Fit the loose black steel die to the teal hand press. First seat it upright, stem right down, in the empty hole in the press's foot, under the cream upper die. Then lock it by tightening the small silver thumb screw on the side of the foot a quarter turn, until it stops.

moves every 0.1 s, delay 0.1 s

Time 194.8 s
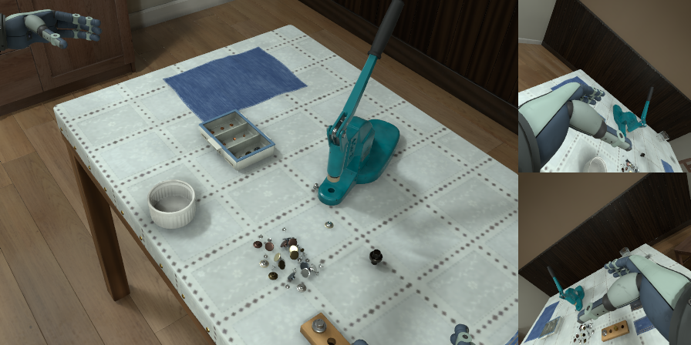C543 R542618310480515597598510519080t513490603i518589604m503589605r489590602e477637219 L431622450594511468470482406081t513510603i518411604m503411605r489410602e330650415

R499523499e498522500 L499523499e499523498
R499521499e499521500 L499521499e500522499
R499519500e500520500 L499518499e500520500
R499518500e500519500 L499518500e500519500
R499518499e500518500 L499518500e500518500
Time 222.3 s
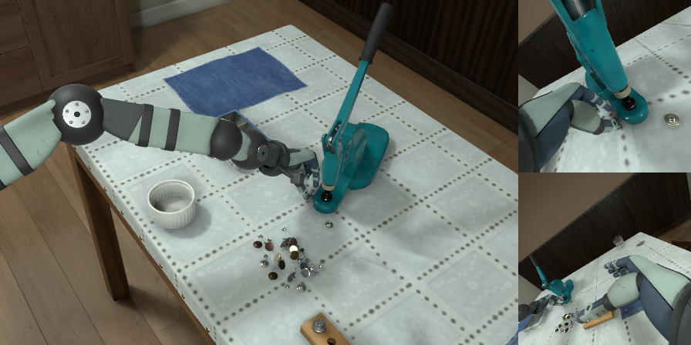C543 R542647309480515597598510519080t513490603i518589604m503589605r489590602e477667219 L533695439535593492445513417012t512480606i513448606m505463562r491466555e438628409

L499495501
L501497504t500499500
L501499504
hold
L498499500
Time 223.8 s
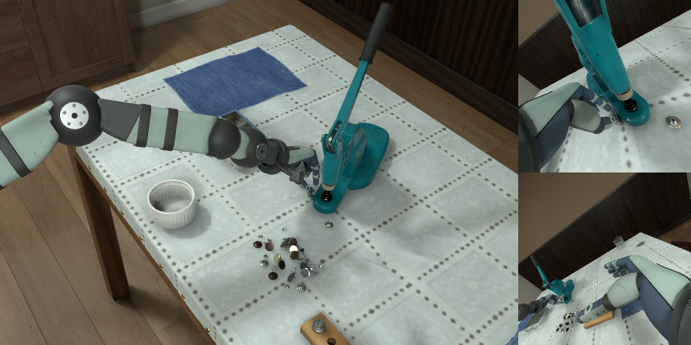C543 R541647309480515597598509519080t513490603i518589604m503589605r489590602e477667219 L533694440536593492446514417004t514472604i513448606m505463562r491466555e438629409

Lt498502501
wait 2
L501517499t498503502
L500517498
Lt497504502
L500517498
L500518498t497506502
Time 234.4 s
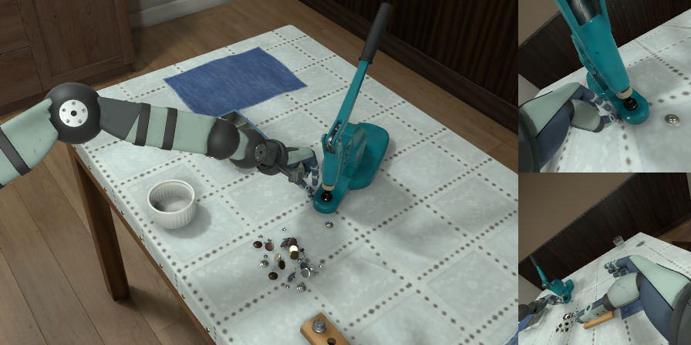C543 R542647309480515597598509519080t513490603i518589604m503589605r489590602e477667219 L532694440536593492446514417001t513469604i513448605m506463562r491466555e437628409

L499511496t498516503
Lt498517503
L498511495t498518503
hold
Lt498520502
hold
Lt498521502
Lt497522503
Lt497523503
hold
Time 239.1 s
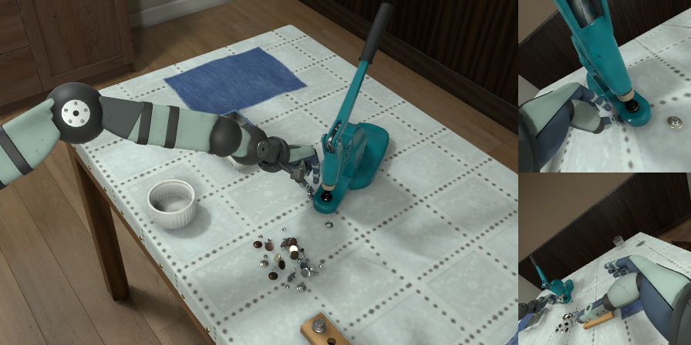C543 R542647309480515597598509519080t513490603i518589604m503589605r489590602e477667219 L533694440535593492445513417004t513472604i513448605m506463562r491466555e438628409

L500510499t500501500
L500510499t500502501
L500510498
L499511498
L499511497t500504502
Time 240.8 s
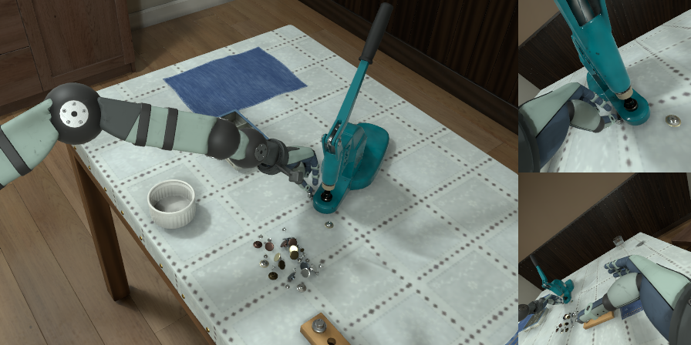C543 R542647309480515597598509519080t513490603i518589604m503589605r489590602e477667219 L532694440536593492446514417001t513470604i513448605m506463562r491466555e438628409

L498510495t499516503
L498509495t499517502
L498507496t499518502
L498506496t499519502
L499502498t500507501
L499498500t500493499
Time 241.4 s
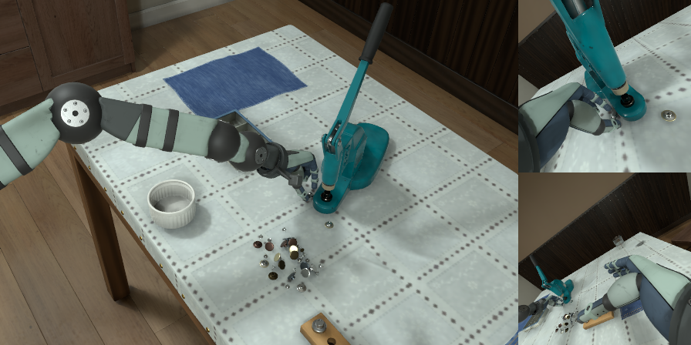C543 R542648309480515597598510519080t513490603i518589604m503589605r489590602e477667219 L532696438534593491445513417015t512483606i513448605m506463562r491466555e438628409

L498500500t501489499
L499502500
L500503500
Lt500497499
hold
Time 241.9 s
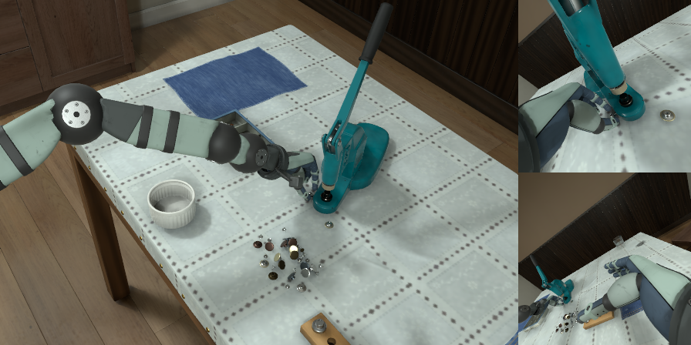C543 R542647309480515597598509519080t513490603i518589604m503589605r489590602e477667219 L532696438535593491445513417008t513476605i513448605m506463562r491466555e438628408

Lt500496499
hold
Lt500495499
hold
L498498501t499495499
L496494501t499494499
L495489500
L498488502
L501490504t500499500
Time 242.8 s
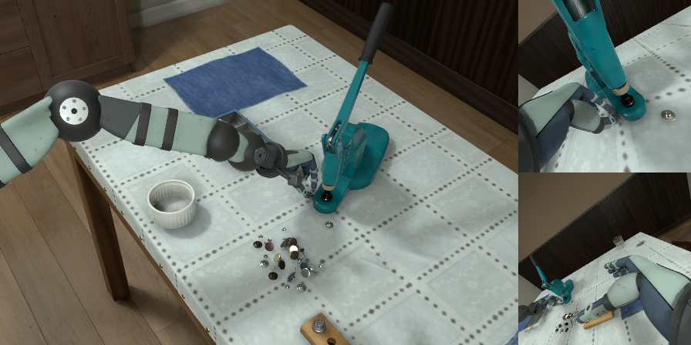C543 R542648309480515597598510519080t513490603i518589604m503589605r489590602e477667219 L532694438535593492445513417003t512472604i513448605m506463562r491466555e437626409

L501497504t501502500
L500503502t501503500
L500506500
L500507500
L500508499
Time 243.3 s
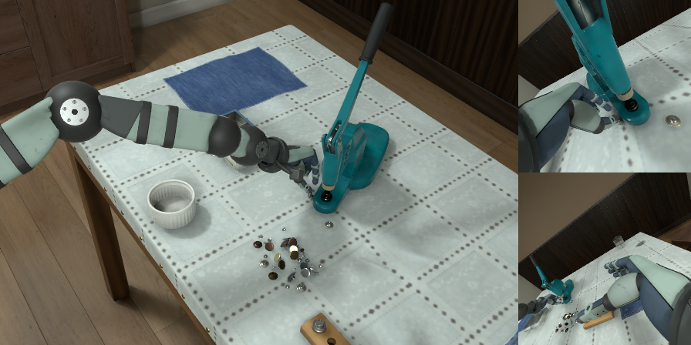C543 R542648309480515597598510519080t513490603i518589604m503589605r489590602e477667219 L533694440535593491445513417004t513473604i513448605m506463562r491466555e437627408

L500510499
L500510499t500501501
L499511498
hold
L499511498
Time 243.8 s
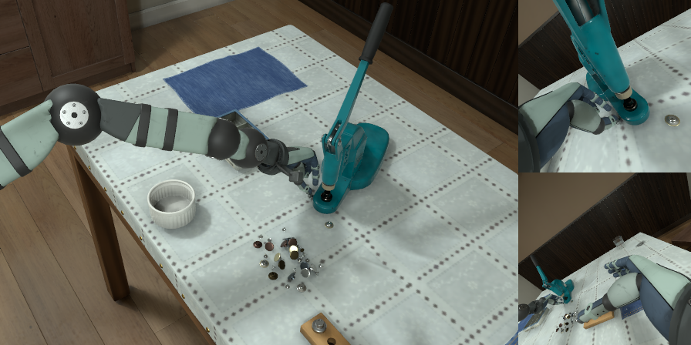C543 R542647309480515597598509519080t513490603i518589604m503589605r489590602e477667219 L532694439536593492446514417004t513472604i513448605m506463562r491466555e438628408

hold
Lt499504502
hold
Lt499505502
Lt499506501
Lt499506501
Lt500506501
L500508498t500505501
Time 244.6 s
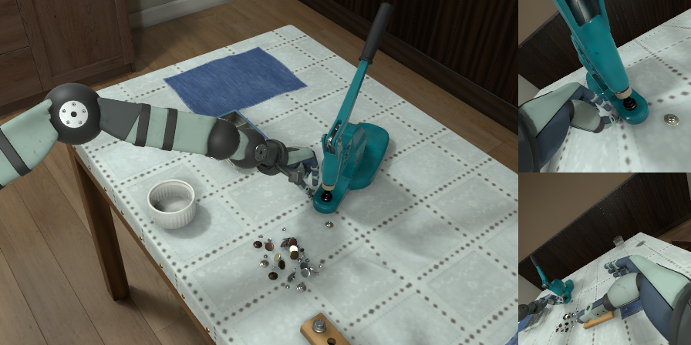C543 R542647309480515597598509519080t513490603i518589604m503589605r489590602e477667219 L532695439535593491445513417005t512473605i513448605m506463562r491466555e438628409

Lt499500500
L497499499t500498500
L497499499t500497500
L498500499
Lt500497499
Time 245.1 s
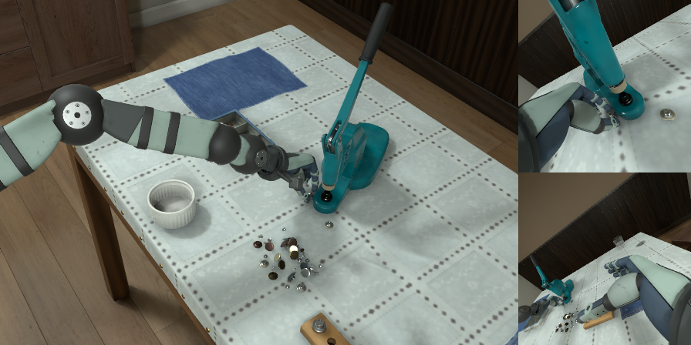C543 R542647309480515597598510519080t513490603i518589604m503589605r489590602e477667219 L532697438535593492445513417009t513477606i513448605m506463562r491466555e438628409

Lt500496499
hold
hold
L497493500t500496499
L496487501
L498486504
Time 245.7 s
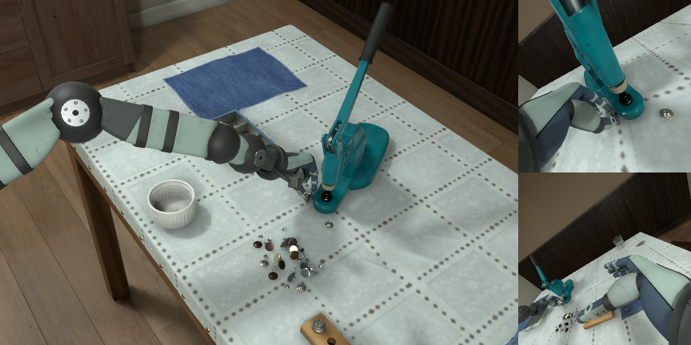C543 R542648309480515597598510519080t513490603i518589604m503589605r489590602e477667219 L532695438535593492445513417005t513474605i513448605m506463562r491466555e437627409

L501490505t499500500
L501498504t500501500
L500505501
L500507500t500501500
L500507499
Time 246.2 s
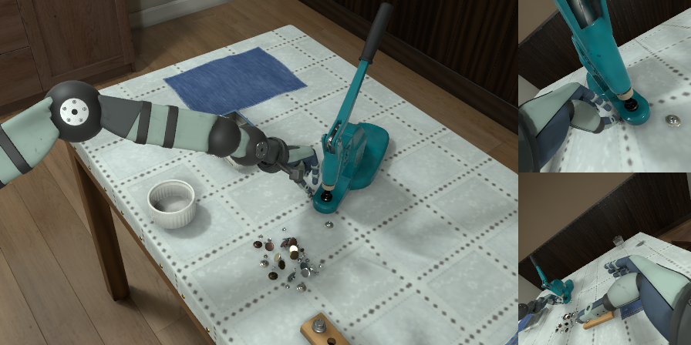C543 R542648309480515597598510519080t513490603i518589604m503589605r489590602e477667219 L533694440535593492445513417005t512473604i513448605m506463562r491466555e437627408

L500508499
L500510499
L499511498
hold
L499510498t501502501
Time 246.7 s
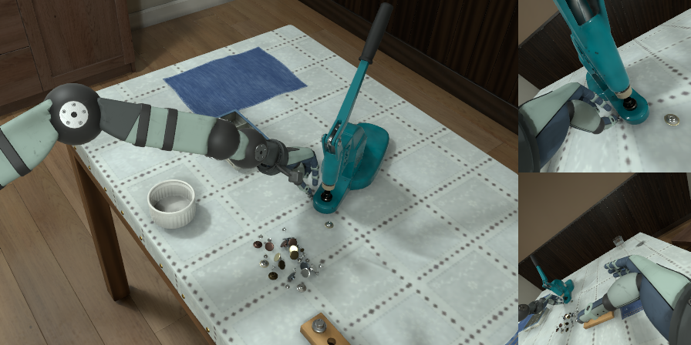C543 R542647309480515597598509519080t513490603i518589604m503589605r489590602e477667219 L532694439535593492445513417003t512472604i513448605m506463562r491466555e438628408

L499510497
L499510497t501504501
L499510497t500505502
R499499501
hold
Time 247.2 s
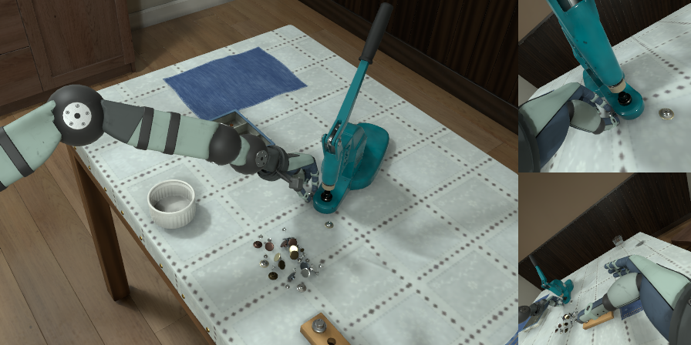C543 R542648309480515597598510519080t513490603i518589604m503589605r489590602e477667219 L532697438534593491445513417008t513476605i513448605m506463562r491466555e438628408

Lt499498500
L498499500
Lt499497499
hold
L498498500
L497492501t500497499
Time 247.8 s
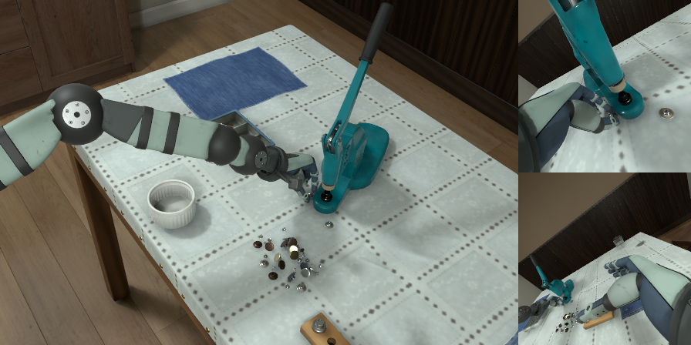C543 R542647309480515597598510519080t513490603i518589604m503589605r489590602e477667219 L532697438535593492445513417007t513475605i513448605m506463562r491466555e438628409

L496487501
L498487503t500497499
L501491505t500499500
L502498504t500501500
L501505501
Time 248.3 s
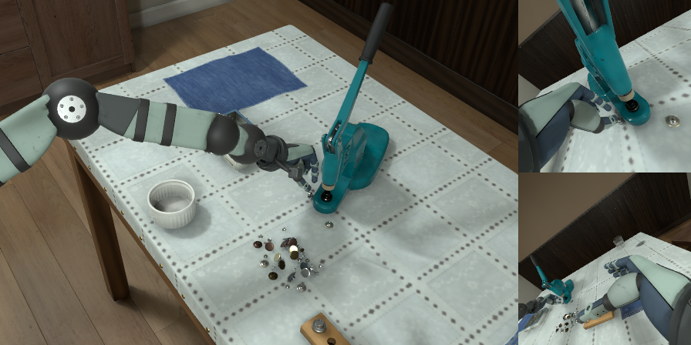C543 R542647309480515597598510519080t513490603i518589604m503589605r489590602e477667219 L532692440535593491445513417004t513472604i513448605m506463562r491466555e437626408

L500508499
L500508499
L499508499
L499510499
hold
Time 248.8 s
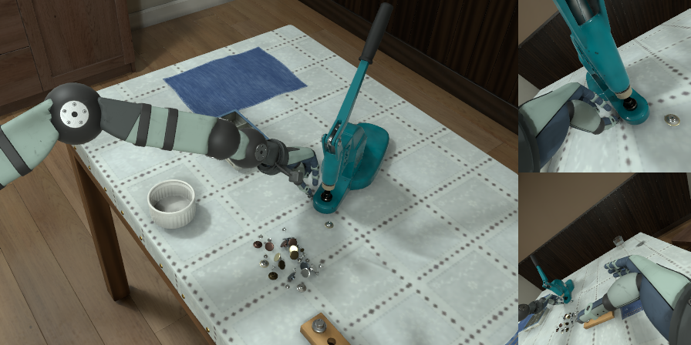C543 R541647309480515597598509519080t513490603i518589604m503589605r489590602e477667219 L532694439535593492445513417005t513473604i513448605m506463562r491466555e438628408

L499510498t500501501
hold
L499508498
L498502500
L497498500
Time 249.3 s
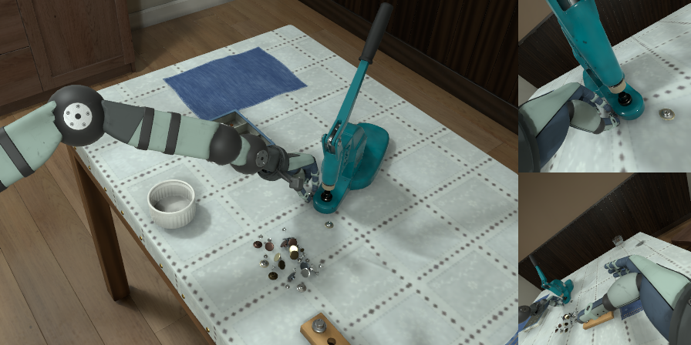C543 R542648309480515597598510519080t513490603i518589604m503589605r489590602e477667219 L532697438534593491445512417008t513477605i513448605m506463562r491466555e438628408

Lt499496499
Lt499496499
hold
L499499500t500496499
Lt500495499
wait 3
Lt500495498
hold
hold
L497495500t500494499
L496490501
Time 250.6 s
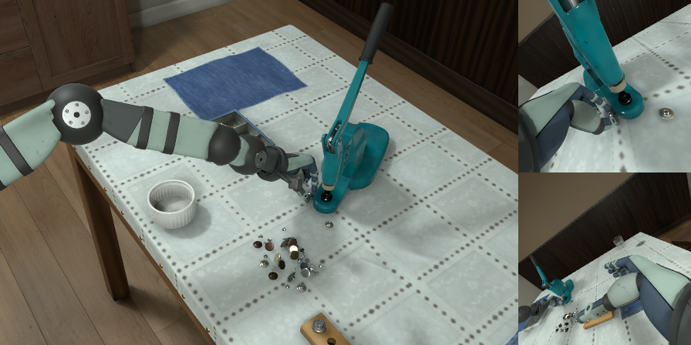C543 R542648309480515597598510519080t513490603i518589604m503589605r489590602e477667219 L532697438535593491445513417006t513475604i513448605m506463562r491466555e438628408

L497487502
L499489502t500499500
L501493503t500503500
L502497504t500504501
L501499503
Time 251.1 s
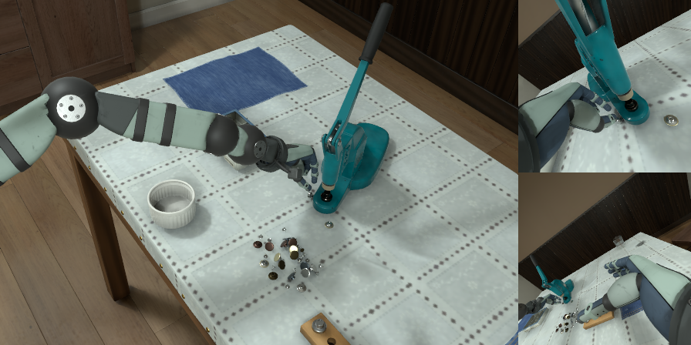C543 R542647309480515597598510519080t513490603i518589604m503589605r489590602e477667219 L532692439535593492445513417002t513470604i513448605m506463562r491466555e437625408

hold
L499499500
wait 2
L499502500
L499505500
L499507500
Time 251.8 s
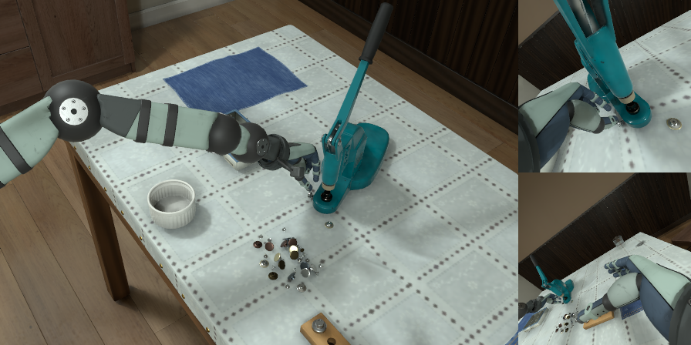C543 R542648309480515597598510519080t513490603i518589604m503589605r489590602e477667219 L533692440535593492445513417005t513473605i513448605m506463562r491466555e437626408

L499507500
L499508499
L500510499
L500511500
hold
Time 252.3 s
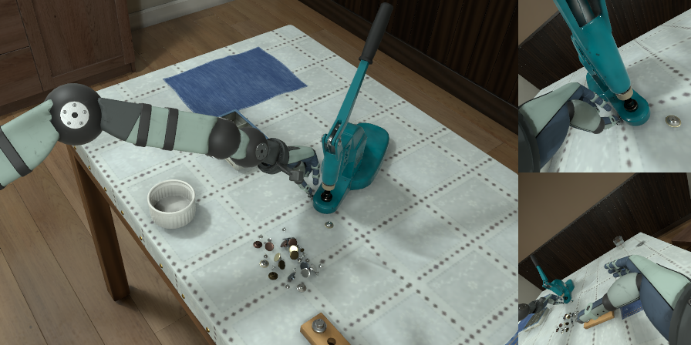C543 R541647309480515597598509519080t513490603i518589604m503589605r489590602e477667219 L533694440536593492445513417005t512473604i513448605m506463562r491466555e438628408

Lt500501500
hold
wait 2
L500513499
L500515499t500501501
L501516498
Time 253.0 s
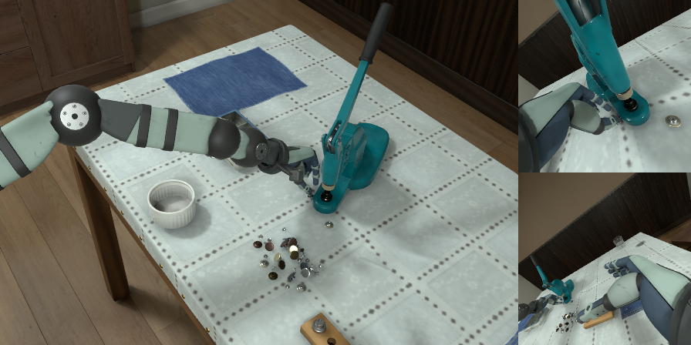C543 R541647309480515597598509519080t513490603i518589604m503589605r489590602e477667219 L533694440536593492445513417005t513473604i513448605m506463562r491466555e438628408

L501518498
hold
L501514499t500500501
Lt499496500
L497506500t499495500
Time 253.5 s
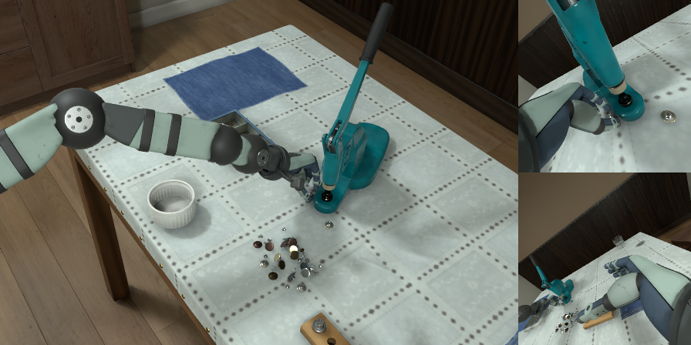C543 R542648309480515597598510519080t513490603i518589604m503589605r489590602e477667219 L533697439535593491445513417009t514478605i513448605m506463562r491466555e439629408

L498506499t498495499
L498506499t498495499
Lt498495499
Lt498496499
hold
L499505502t497496499
hold
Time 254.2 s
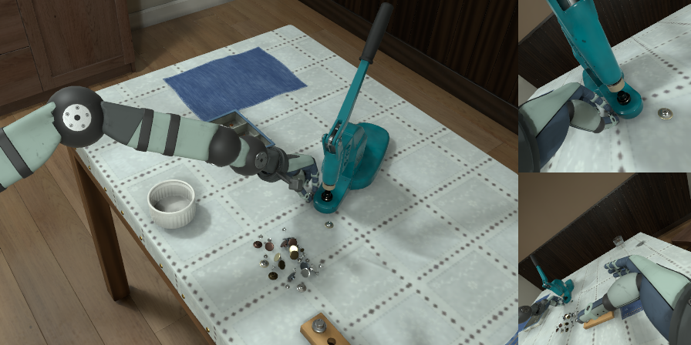C543 R542647309480515597598509519080t513490603i518589604m503589605r489590602e477667219 L533697438535593491445513417006t513474605i513448605m506463562r491466555e438629408

hold
L497500501
L496496500t497496499
L497490501
L498486503
L500490505t499498499
L502496506t501501500
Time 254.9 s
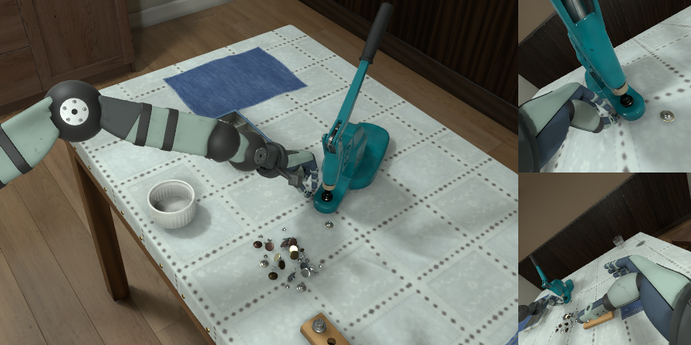C543 R542647309480515597598510519080t513490603i518589604m503589605r489590602e477667219 L532694438535593492445513417003t511471604i513448605m506463562r491466555e437626408

L502499503t502503500
hold
hold
hold
hold
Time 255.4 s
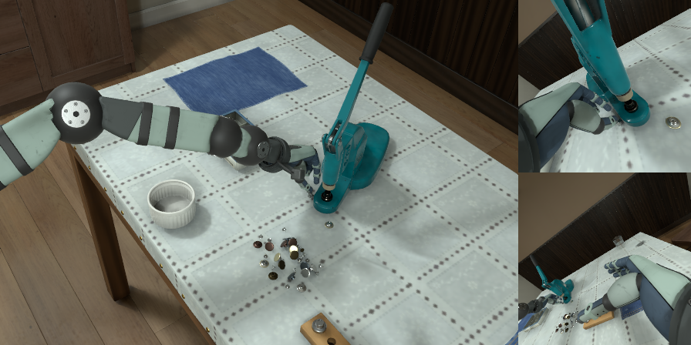C543 R542647309480515597598510519080t513490603i518589604m503589605r489590602e477667219 L533693440535593492445513417005t512473604i513448605m506463562r491466555e438627408

L499503500
L499506500
L499507500
L499510500
L500512500t501499500
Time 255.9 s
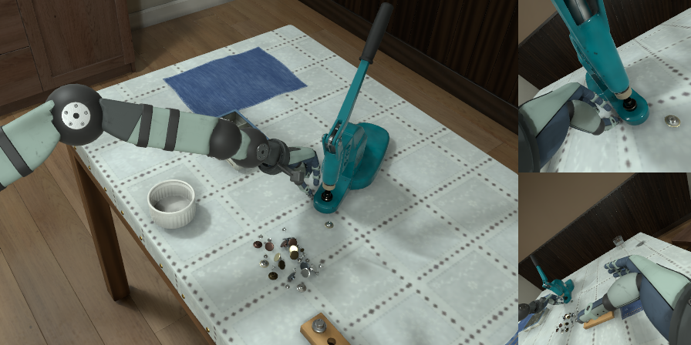C543 R542647309480515597598509519080t513490603i518589604m503589605r489590602e477667219 L533694440535593492445513417007t512475604i513448605m506463562r491466555e438628408

L501512501t500498500
L500510502t499496500
L499505501t499493500
L498505500t498492499
Lt498491499
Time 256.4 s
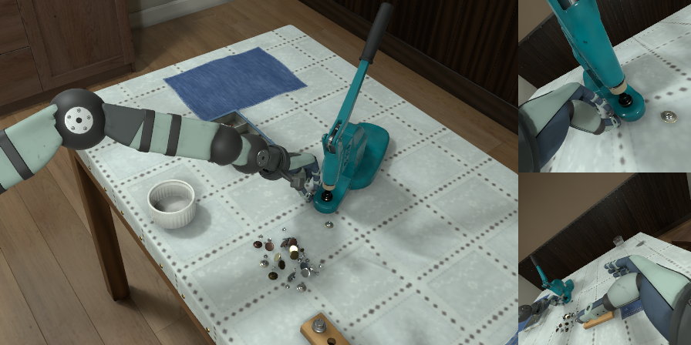C543 R542647309480515597598509519080t513490603i518589604m503589605r489590602e477667219 L533697439535593491445513417009t514478605i513448605m506463562r491466555e439630408

L498506501
L498506500t498491498
hold
L499505501t497492498
L499505501
